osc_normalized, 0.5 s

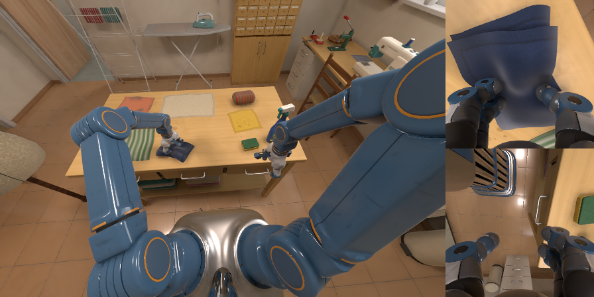R 328 -231 1052, 0 0 -100, 100 0 0, 56, tips 0 -40 116, 15 39 118, -15 39 118. L 563 244 895, 1 -1 -100, -78 62 -1, 44, tips 0 35 116, 14 -32 117, -16 -31 117. Camera 51 -6 1613, 56 -4 -83, -7 -100 0

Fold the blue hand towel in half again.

[0.000, 0.000, 0.000, 0.000, 0.000, 0.000, 0.02, 0.000, 0.000, 0.000, 0.000, 0.000, 0.000, 0.000, 0.000, 0.000, -0.018, 0.014, -0.001, -0.007, 0.001, -0.549, 0.23, 0.000, 0.000, 0.000, 0.000, 0.000, 0.000, 0.000, 0.000, 0.000]
